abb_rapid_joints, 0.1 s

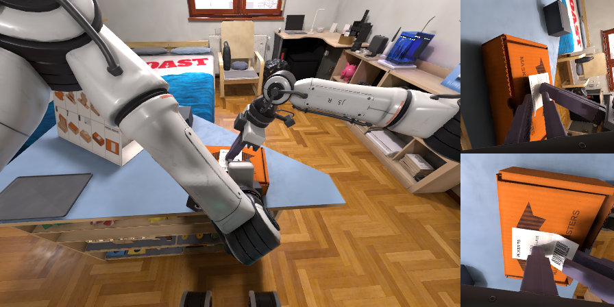R joints 91 27 -91 90 -80 66 -26, 501 1 89, 5 42 -91, -100 6 -2, 0. L joints 116 -12 -122 122 -125 91 52, 440 -5 103, 84 9 -53, 53 -2 85, 18. Torso joints 260. Base. Head 0 46. Camera 149 0 470, 69 0 -72, 0 -100 0
T_ROB_R: MoveAbsJ [90.6,26.9,-91.1,89.8,-80.0,66.1,-26.1], vmax, fine, tool0;
T_ROB_R: g_MoveTo 0.0;
T_ROB_L: MoveAbsJ [116.4,-11.7,-122.5,121.6,-124.6,90.5,51.9], vmax, fine, tool0;
T_ROB_L: g_MoveTo 18.4;
Set_torso [260.3];
Set_base [0.0,0.0,0.0];
Set_head [0.1,46.1];

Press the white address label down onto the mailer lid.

T_ROB_R: MoveAbsJ [90.2,26.4,-91.6,89.0,-80.5,65.9,-26.4], vmax, fine, tool0;
T_ROB_R: g_MoveTo 22.0;
T_ROB_L: MoveAbsJ [116.6,-12.7,-120.9,123.1,-123.1,92.6,53.2], vmax, fine, tool0;
T_ROB_L: g_MoveTo 23.4;
Set_base [0.1,0.0,0.0];
